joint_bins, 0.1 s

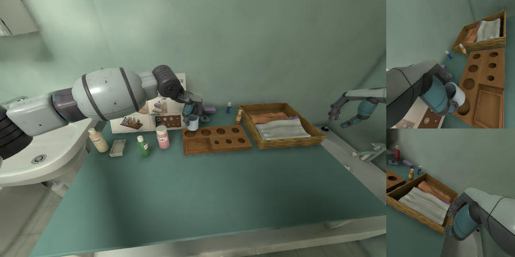R joints -19 80 60 107 81 -61 9, 616 -638 189, 5 0 -100, 100 0 5, 26, tips 22 35 153, 30 81 154, 6 82 155. L joints 114 32 -84 100 68 -59 27, 775 -59 116, 1 0 -100, -71 71 -1, 48, tips 21 -22 153, 30 -92 155, 5 -89 155. Torso joints 371. Base. Head -6 41. Camera 239 -8 528, 75 -7 -66, -10 -100 0

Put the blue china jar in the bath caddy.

128 128 128 128 128 128 128 57 128 128 128 128 128 128 128 128 128 127 130 127 130 127 129 128 71 128 128 128 128 128 128 128 128 128 128 128 128 128 128 128
